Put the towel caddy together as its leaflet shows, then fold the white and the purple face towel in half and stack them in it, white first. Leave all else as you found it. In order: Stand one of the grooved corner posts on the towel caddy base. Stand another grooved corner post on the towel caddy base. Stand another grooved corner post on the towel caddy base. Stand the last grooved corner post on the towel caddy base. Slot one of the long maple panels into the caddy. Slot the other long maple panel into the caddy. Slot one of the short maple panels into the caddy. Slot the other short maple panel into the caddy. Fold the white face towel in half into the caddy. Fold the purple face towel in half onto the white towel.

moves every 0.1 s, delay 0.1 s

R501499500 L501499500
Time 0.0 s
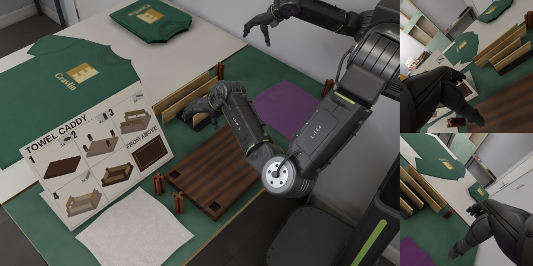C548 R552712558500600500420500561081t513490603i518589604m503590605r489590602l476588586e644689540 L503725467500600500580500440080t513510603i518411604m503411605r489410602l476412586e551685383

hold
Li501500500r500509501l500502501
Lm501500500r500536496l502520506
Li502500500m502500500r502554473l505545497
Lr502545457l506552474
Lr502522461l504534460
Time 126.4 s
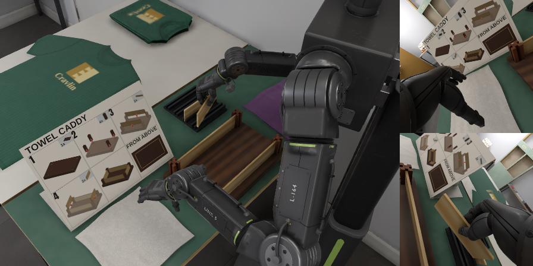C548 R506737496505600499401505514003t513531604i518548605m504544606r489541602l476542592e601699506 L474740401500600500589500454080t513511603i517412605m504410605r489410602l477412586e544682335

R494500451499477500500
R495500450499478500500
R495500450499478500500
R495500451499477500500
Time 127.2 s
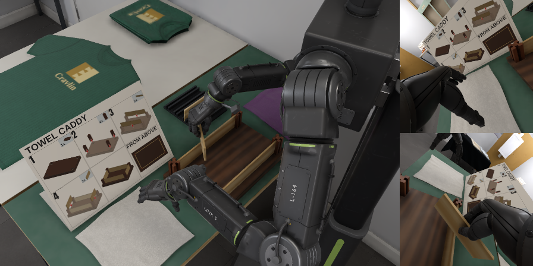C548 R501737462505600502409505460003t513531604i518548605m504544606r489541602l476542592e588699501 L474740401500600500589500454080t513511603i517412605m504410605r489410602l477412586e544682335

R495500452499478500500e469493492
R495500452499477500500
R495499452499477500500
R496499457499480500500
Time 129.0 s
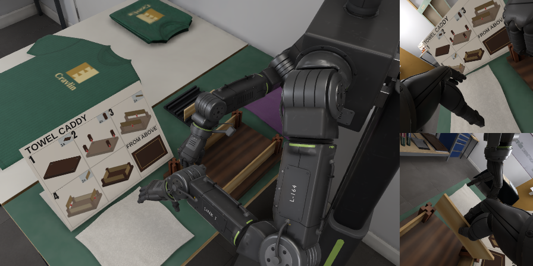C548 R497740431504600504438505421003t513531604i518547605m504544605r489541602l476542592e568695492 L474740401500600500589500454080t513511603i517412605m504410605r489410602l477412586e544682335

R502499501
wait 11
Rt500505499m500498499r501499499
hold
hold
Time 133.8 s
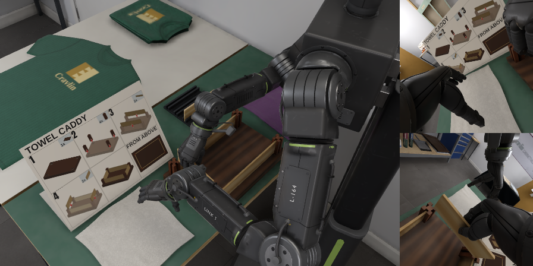C548 R497740431504600503442504419003t513530604i518547605m503544605r490542602l476542592e568695492 L474740401500600500589500454080t513511603i517412605m504410605r489410602l477412586e544682335

R500499501498493500500
R501501500
R502502500
R501503499
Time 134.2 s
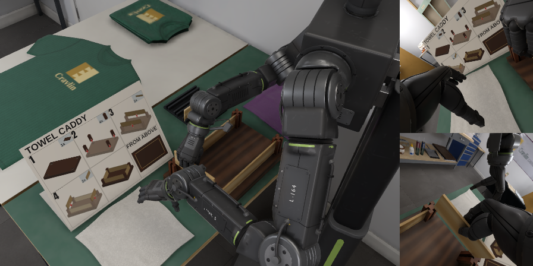C548 R496740430504600501449503414003t513530604i518547605m503544605r490542602l476542592e566693493 L474740401500600500589500454080t513511603i517412605m504410605r489410602l477412586e544682335

R500503499
R501503502499500499500
R503501504
R502502504
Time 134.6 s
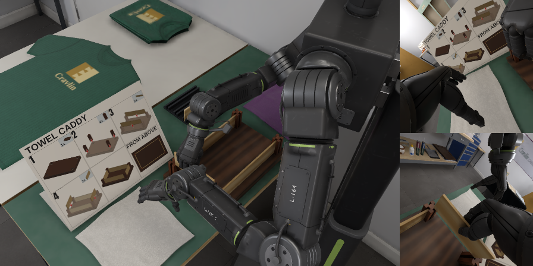C548 R496741430505600500449502414003t513530604i518547605m503544605r490542602l476542592e566693493 L474740401500600500589500454080t513511603i517412605m504410605r489410602l477412586e544682335

R499502502500500501500
R498503500
R498503499501500501500
R501503501
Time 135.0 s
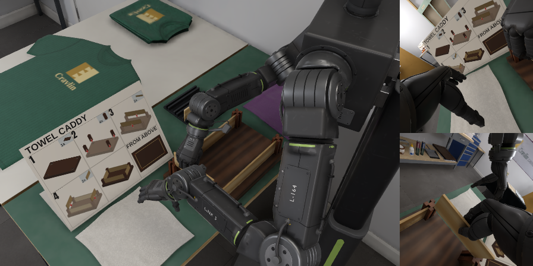C548 R496742431504600500449502414003t513530604i518547605m503544605r490542602l476542592e566693493 L474740401500600500589500454080t513511603i517412605m504410605r489410602l477412586e544682335

R503502502
R504504501501500501500
R504506499502500502500
R503506498
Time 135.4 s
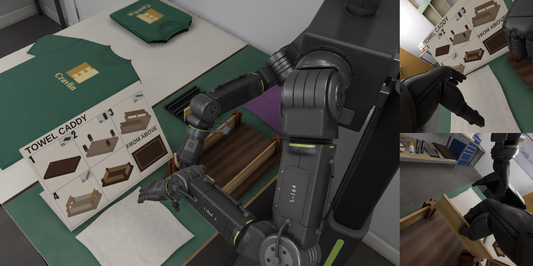C548 R496744431503600501449503414003t513530604i518547605m503544605r490542602l476542592e566693493 L474740401500600500589500454080t513511603i517412605m504410605r489410602l477412586e544682335

hold
hold
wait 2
Rt500506498m500498499
hold
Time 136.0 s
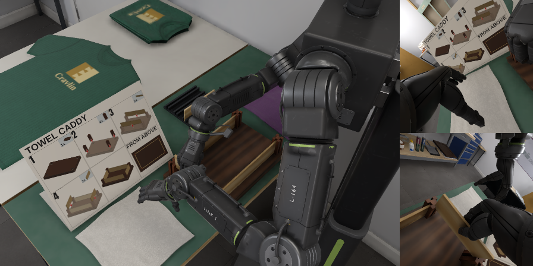C548 R496745431502600503449503414003t513530604i518547605m503544605r490542602l476542592e566694492 L474740401500600500589500454080t513511603i517412605m504410605r489410602l477412586e544682335

R501499500
hold
hold
hold
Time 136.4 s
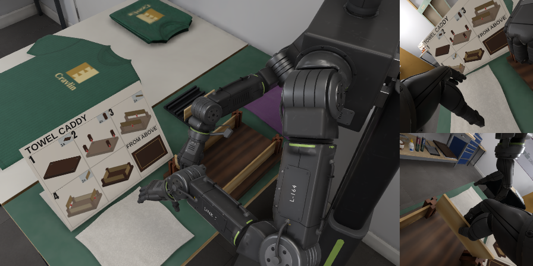C548 R496745431502600503449503414002t513531604i518547605m503544605r490542602l476542592e566694492 L474740401500600500589500454080t513511603i517412605m504410605r489410602l477412586e544682335

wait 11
R501509501
R501518500500500501500
R502526500
R502528500
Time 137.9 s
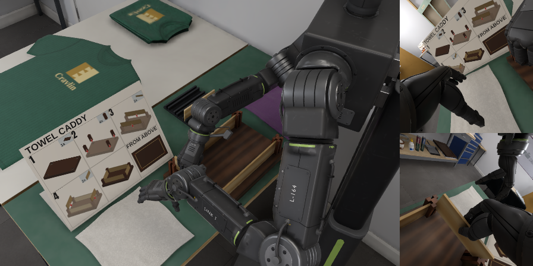C548 R496748431502600503449503414002t513531604i518547605m503544605r490542602l476542592e566694491 L474740401500600500589500454080t513511603i517412605m504410605r489410602l477412586e544682335

R502526500501500501500e497499495
R502522500t500504499i499498500e494497499
R502513500t500501500i500499500m500499500e494496501
Rt500499500i500501500m500501500r500501500l500501500
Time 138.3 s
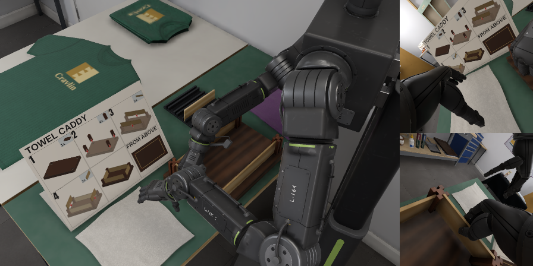C548 R496757430501600503449504414003t513531604i518548605m503544605r490542602l476542592e566694489 L474740401500600500589500454080t513511603i517412605m504410605r489410602l477412586e544682335

Rt500499500m500502500r500502500l500502500
Rt500498500i500502500m500503500r500503500l500503500
Rt500498500i500503500m500503500r500503500l500503500
Rt500496500i500505500m500506500r500506500l500505500
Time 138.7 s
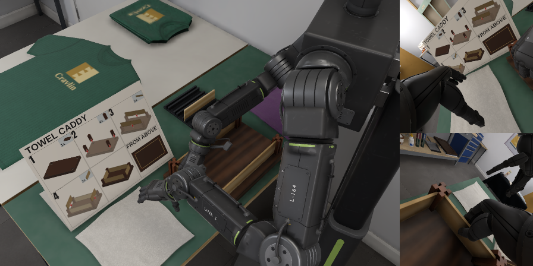C548 R497759430501600503449504414006t513529605i518549605m503546605r490544602l476544592e565693490 L474740401500600500589500454080t513511603i517412605m504410605r489410602l477412586e544682335

Rt500497500i500503500m500506500r500508500l500507500
Ri500502500r500507500l500509500
Rr500505500l501506500
R501498501l500504500
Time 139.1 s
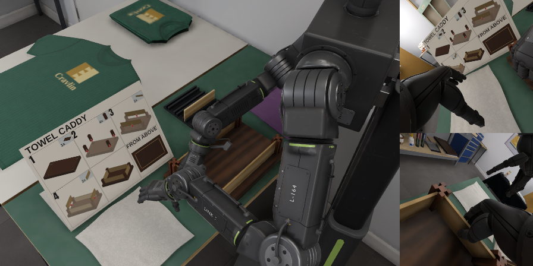C548 R496759430501600503449504414014t513526605i518553605m503552605r490551602l476551592e565693490 L474740401500600500589500454080t513511603i517412605m504410605r489410602l477412586e544682335

R501491501
R501481502t499498500i500502500m500502500r500502500l500503500
R501469507500502500500t499495500i500506500m500506500r500506500l500506500
R502463514500506500500
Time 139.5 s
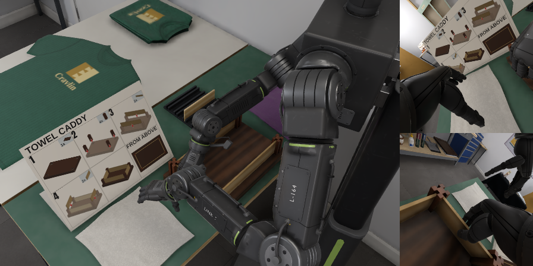C548 R496756431501600504449504414015t513525605i518553605m503553605r490554602l477555592e565693491 L474740401500600500589500454080t513511603i517412605m504410605r489410602l477412586e544682335

R502470525500512500500t500496500
R503482534500518500500
R503493541500522499500
R503498545500523499500
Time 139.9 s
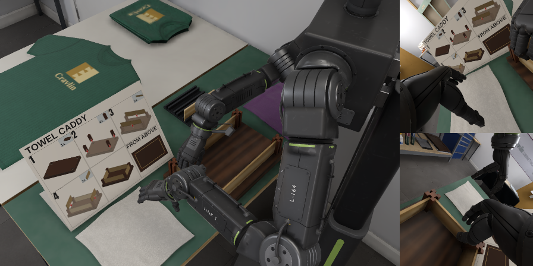C548 R497746438501600503439504421026t512520605i518559605m503559605r490559602l477560592e569694498 L474740401500600500589500454080t513511603i517412605m504410605r489410602l477412586e544682335

R502500546500523500500
R503500546500523500500
R503500546500524500500
R503500546500524500500
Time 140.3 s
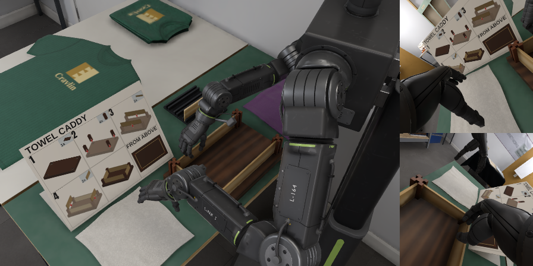C548 R497746453503600502419504441026t513520605i518559605m503559605r490559602l477561592e578696504 L474740401500600500589500454080t513511603i517412605m504410605r489410602l477412586e544682335

R503500546500523500500
R504500546500523500500
R503500546500523500500
R503500547501523500500
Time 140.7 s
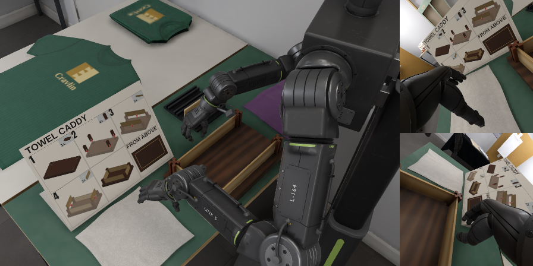C548 R498745470504600501406504466026t513520605i518559605m503559605r490559602l477561592e586696508 L474740401500600500589500454080t513511603i517412605m504410605r489410602l477412586e544682335

R503500546501523500500
R503500546501523500500
R503500546500524499500
R503500546500524499500
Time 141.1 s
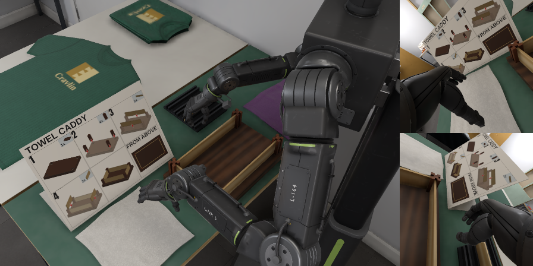C548 R499746486504600500400504494026t513520605i518559605m503559605r490559602l477561592e592697510 L474740401500600500589500454080t513511603i517412605m504410605r489410602l477412586e544682335

R503500546500523500500
R503500545501523500500
R503500546501523500500
R503500546501523499500
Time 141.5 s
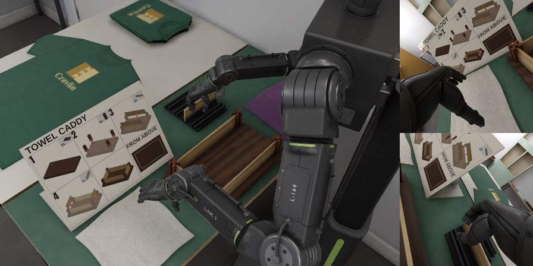C548 R500746502504600498403505522026t513520605i518559605m503559605r490559602l477561592e595697510 L474740401500600500589500454080t513511603i517412605m504410605r489410602l477412586e544682335

R503500545500523500500
R503502544500523500500
R503508539501521500500
R503515532501518499500
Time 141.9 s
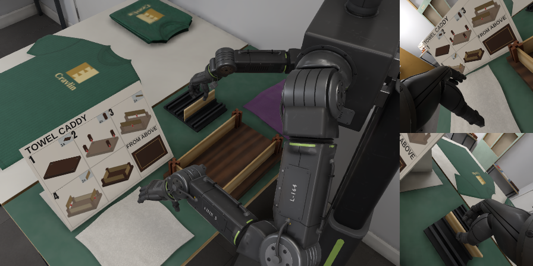C548 R500746518504600496413505549026t513520605i518559605m503559605r490559602l477561592e595697510 L474740401500600500589500454080t513511603i517412605m504410605r489410602l477412586e544682335

R502520520
R501520511500505500500
R501514504
hold
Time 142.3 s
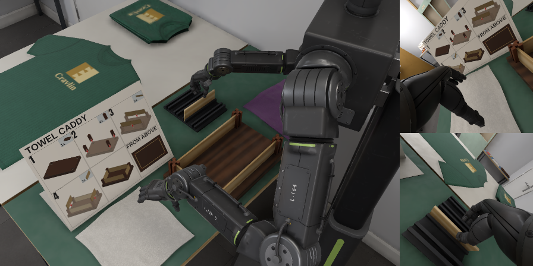C548 R501752527504600496422506562026t513520605i518559605m503559605r490560602l477561592e592697509 L474740401500600500589500454080t513511603i517412605m504410605r489410602l477412586e544682335

hold
hold
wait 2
R500499499
hold
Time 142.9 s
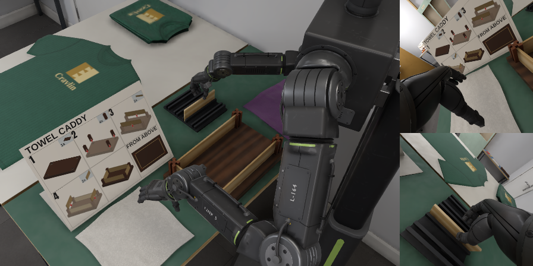C548 R501754527504600496422505562026t513520605i518559605m503559605r490560602l477561592e592697508 L474740401500600500589500454080t513511603i517412605m504410605r489410602l477412586e544682335

hold
R501500500
hold
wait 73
R501506500
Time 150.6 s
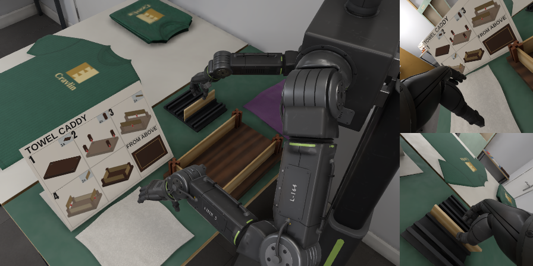C548 R501754527504600496422505562026t513520605i518559605m503559605r490560602l477561592e592697508 L474740401500600500589500454080t513511603i517412605m504410605r489410602l477412586e544682335

R501513501t500503500i500497500m500497500r500498500l500497500
R501519501t500505500i500495500m500494500r500496500l500495500e495500499
R501521501t500505500i500495500e494500499
R501520500t500504499i500498499m500499499r500496500e494500498
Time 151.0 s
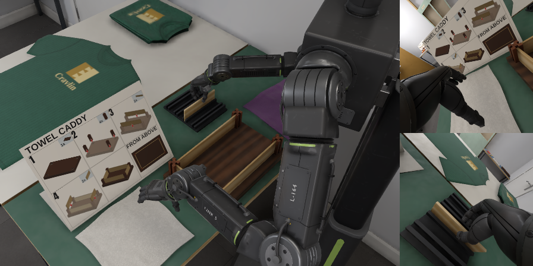C548 R501759527504600496422506562020t513523605i518556605m503555606r490557602l477557592e591698508 L474740401500600500589500454080t513511603i517412605m504410605r489410602l477412586e544682335

R501517500t500506498i500497499m500499499
R501510500t500501500i500499500m500499500
Rt500503499i500498500m500497500
hold
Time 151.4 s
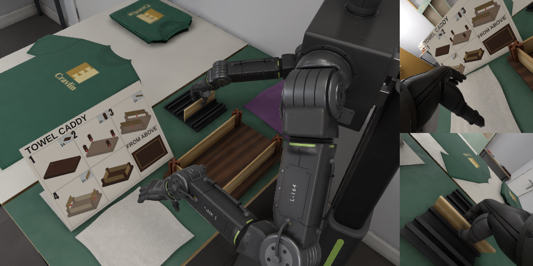C548 R500764527504600496422506562013t513527604i518553605m503553605r490554602l477556592e589698507 L474740401500600500589500454080t513511603i517412605m504410605r489410602l477412586e544682335

Rt500499500i500499500r500499500l500497500
Rt500501501i500497500m500496500r500496500l500494500
hold
Ri500497500m500496500r500496500l500494500
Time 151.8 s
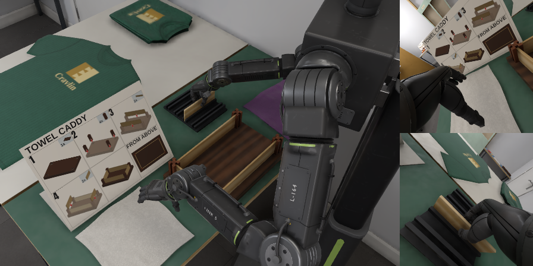C548 R500764527504600496422505562010t513528604i518551605m503550605r490552602l476552592e589698507 L474740401500600500589500454080t513511603i517412605m504410605r489410602l477412586e544682335

Rt500503500i500496500m500495500r500496500l500494500
Rt500504500r500496500l501494500
Ri500496500m500495500r500496500
Rt500501500i500499500m500499500r500495500
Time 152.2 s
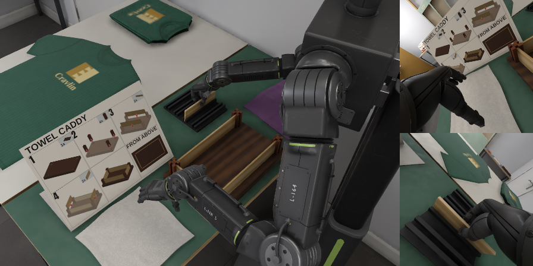C548 R500764527504600496422505562004t513530605i518547605m503546605r490547602l477545592e589698507 L474740401500600500589500454080t513511603i517412605m504410605r489410602l477412586e544682335

Rt500505498i499498499m500499499r500495500
hold
R501499500t500507498i500497499m501497499r500496500l500498500
R501491500r500499500
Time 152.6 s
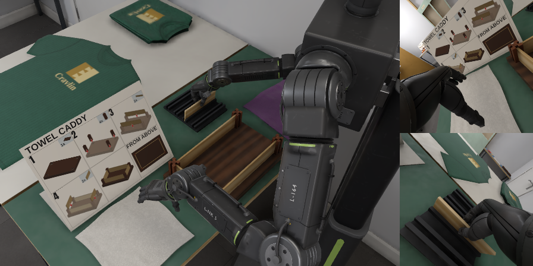C548 R500764527504600496422505562003t513530604i517547605m503545605r490543602l477544592e589698507 L474740401500600500589500454080t513511603i517412605m504410605r489410602l477412586e544682335

R501481500r500499499
R501465500r500498499
R502454500
R502451500500494500500
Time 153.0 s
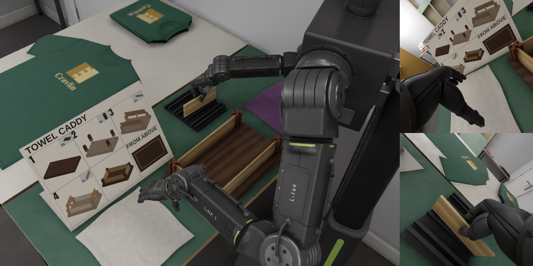C548 R500756527504600496422505562003t513531605i518547605m504545606r489542602l477542592e591697508 L474740401500600500589500454080t513511603i517412605m504410605r489410602l477412586e544682335

R502455499500487500500
R503462498500481500500
R507469496500479500500
R514479491500478500500
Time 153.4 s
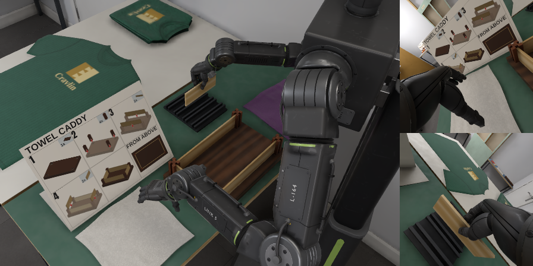C548 R501741527504600497413505550003t513531605i518547605m504545606r489542602l477542592e595695514 L474740401500600500589500454080t513511603i517412605m504410605r489410602l477412586e544682335

R521487485500478500500
R526494481499477500500
R529498478499477500500
R530500478499477500500
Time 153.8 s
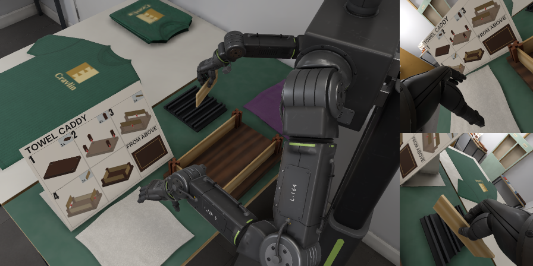C548 R508737522505600499403505525003t513531605i518547605m504545606r489542602l477542592e602692521 L474739401500600500589500454080t513511603i517412605m504410605r489410602l477412586e544682335

R531500478500478500500
R530500478500478500500
R530501477499477500500
R531501477499477499500
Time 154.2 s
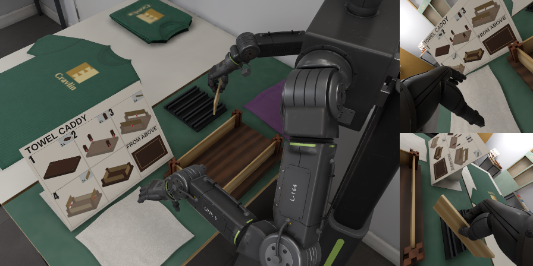C548 R518737514505600501400505498003t513531605i518547605m504545606r489542602l477542592e612688525 L474740401500600500589500454080t513511603i517412605m504410605r489410602l477412586e544682335

R531500477499477499500
R531500477499478500500
R530500477499478500500
R530500477499478500500
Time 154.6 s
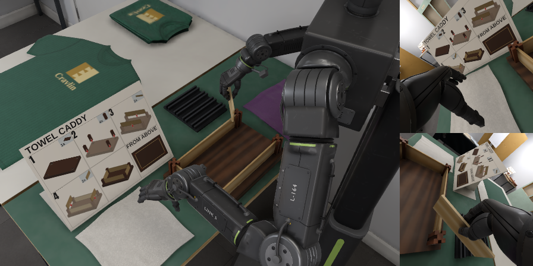C548 R528737506505600501404505471003t513531605i518547605m504545606r489542602l477542592e619683531 L474739401500600500589500454080t513511603i517412605m504410605r489410602l477412586e544682335

R531501477500477500500
R531501477500477500500
R531500478500477500500
R530500478499478500500
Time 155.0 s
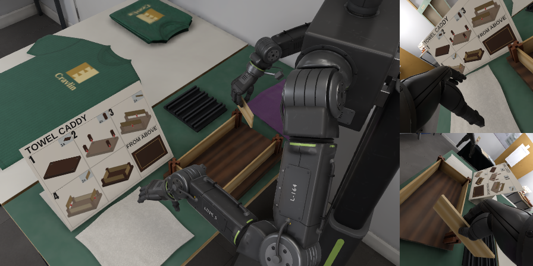C548 R539737498504600503416505446003t513531605i518547605m504545606r489542602l477542592e623677535 L474739401500600500589500454080t513511603i517412605m504410605r489410602l477412586e544682335

R530500478499478499500
R529500479499479499500
R525501481500481500500
R517503487500487500500
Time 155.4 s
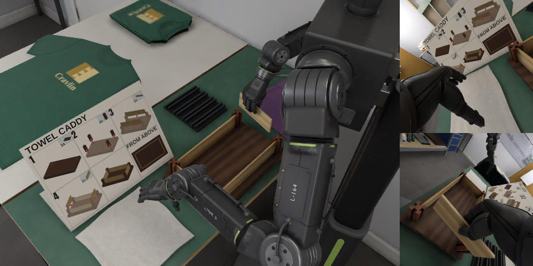C548 R549737490504600503432505426003t513531605i518547605m504545606r489542602l477542592e625673538 L474739401500600500589500454080t513511603i517412605m504410605r489410602l477412586e544682335

R508504493
R503505498
R501504500
R501503500
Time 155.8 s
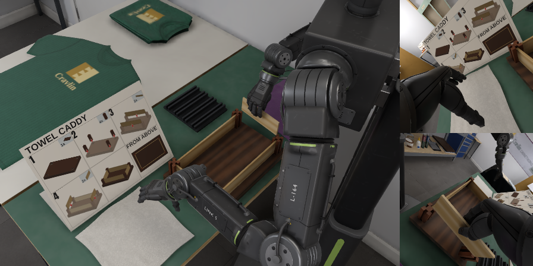C548 R552739488503600504439505421003t513531605i518547605m504545606r489542602l477542592e626672538 L474739401500600500589500454080t513511603i517412605m504410605r489410602l477412586e544682335

hold
R501501499
hold
hold
hold
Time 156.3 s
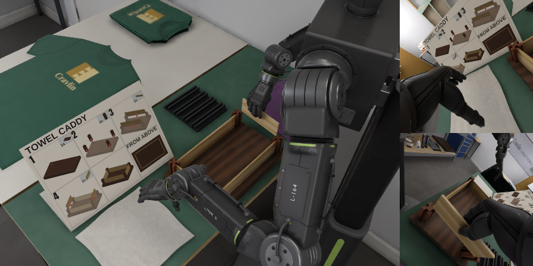C548 R552740488503600504439505421003t513531605i518547605m504545606r489542602l477542592e626672538 L474739401500600500589500454080t513511603i517412605m504410605r489410602l477412586e544682335

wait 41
R499499500498495499500
R497499500497491499500
R497501500497492499500t499506498
R498502500
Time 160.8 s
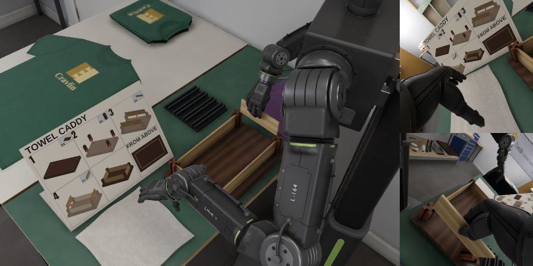C548 R551739488504600502444504417003t513531605i518547605m504545606r489542602l477542592e624672538 L474739401500600500589500454080t513511603i517412605m504410605r489410602l477412586e544682335

R500504499
R500504498500499500500
R502503500
R503501503500500499500
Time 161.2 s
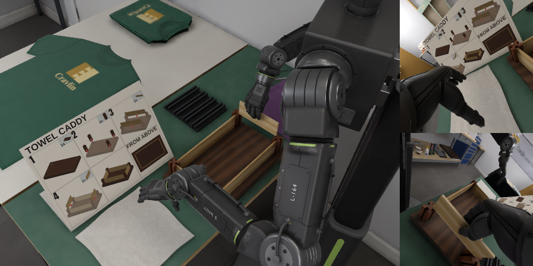C548 R550741488504600501446503416003t513531604i518547605m504545606r489542602l477542592e623673538 L474739401500600500589500454080t513511603i517412605m504410605r489410602l477412586e544682335

R501502503
R498503502500500500500
R497503499
R498503498501500501500
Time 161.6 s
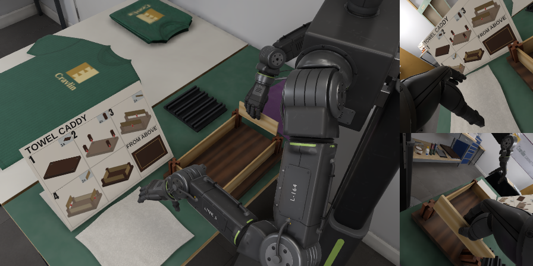C548 R550742489505600501446503416003t513531604i518547605m504545606r489542602l477542592e622673538 L474739401500600500589500454080t513511603i517412605m504410605r489410602l477412586e544682335

R501502500
R504502502
R504505501501500501500
R503507497501500502500
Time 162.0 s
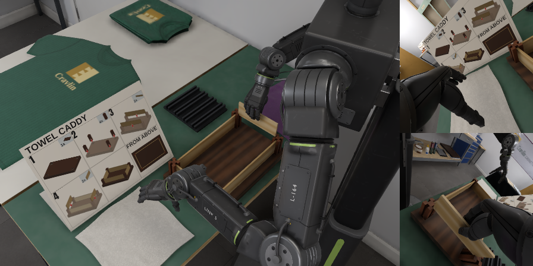C548 R550743489504600502446504416003t513531604i518547605m504545606r489542602l477542592e622674538 L474739401500600500589500454080t513511603i517412605m504410605r489410602l477412586e544682335

R501506496501500502500
hold
hold
hold
